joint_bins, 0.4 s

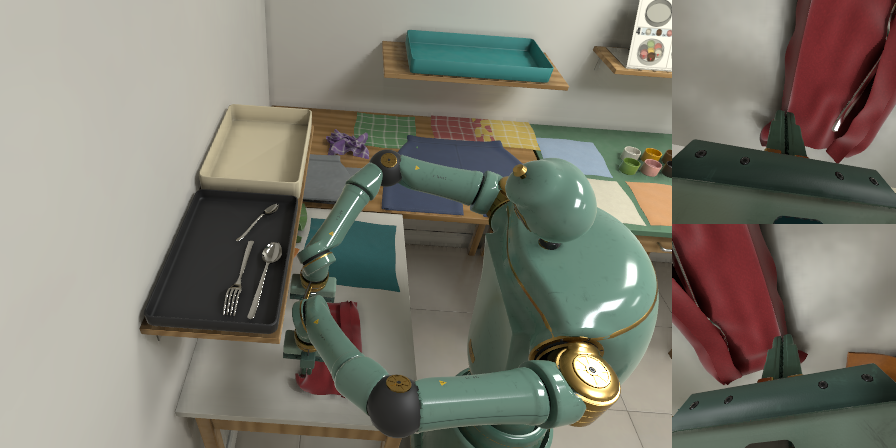R joints 110 16 -120 81 -100 75 -50, 567 -91 30, 5 0 -100, 100 0 5, 2. L joints 105 16 -112 80 118 -81 -4, 562 74 28, 4 0 -100, -100 0 -4, 2. Torso joints 246. Base. Camera 519 647 1028, 0 -74 -68, -100 -5 5

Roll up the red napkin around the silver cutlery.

154 144 128 183 103 122 175 7 153 141 125 179 108 132 168 7 128 128 128 128
